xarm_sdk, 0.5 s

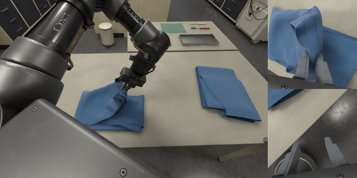R 484 -363 140, 26 -1 -97, 0 -100 1, 50. L 427 270 139, -17 40 -90, 46 -77 -44, 13. Base. Head 30 52. Camera 115 37 626, 53 31 -79, 50 -87 0
right.set_servo_cartesian([484.0, -363.0, 140.4, 179.6, -14.9, 0.0])
right.set_gripper_position(385)
left.set_servo_cartesian([426.6, 269.8, 138.7, -154.2, -3.0, 29.3])
left.set_gripper_position(100)
base.move(0.0, 0.0, 0.0)
head.move(30.0, 51.9)

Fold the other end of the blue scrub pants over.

right.set_servo_cartesian([484.1, -362.6, 140.6, 179.7, -14.9, 0.0])
left.set_servo_cartesian([442.5, 238.6, 96.3, -147.2, -2.8, 29.0])
left.set_gripper_position(71)
